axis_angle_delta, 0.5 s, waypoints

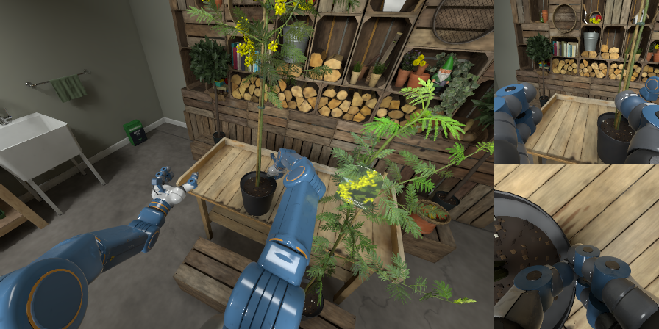R 226 -832 1042, 30 -29 -91, -70 -72 0, 0, tips 0 -7 113, 17 0 115, -18 7 119. L 435 -401 1315, 20 -97 10, -98 -19 10, 80, tips 0 52 116, 15 -50 118, -15 -50 118. Camera 18 -73 1771, 34 -69 -65, -90 -44 0

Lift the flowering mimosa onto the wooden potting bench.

right position: 0.2 0.0 0.4; rotation: 0.11 0.55 -0.83 0.6; thumb: 0.0 1.1 -0.9; index: -0.2 -0.5 -0.3; middle: 0.2 -1.5 -0.8
left position: 0.0 -0.2 0.0; rotation: 0.96 -0.28 -0.04 0.1; gripper: 8.0; thumb: 0.0 0.1 0.0; index: 0.0 0.0 0.0; middle: 0.0 0.0 0.0
